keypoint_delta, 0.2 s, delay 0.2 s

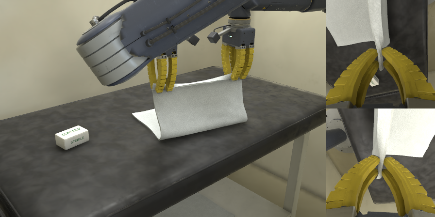R 219 326 1035, 1 100 -1, -43 1 90, 5. L -4 327 929, 0 100 0, 43 0 -90, 5. Camera 474, 0 38 92, 100 0 0

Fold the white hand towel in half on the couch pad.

R499501502500499497496499505 L499500502500500498496499506
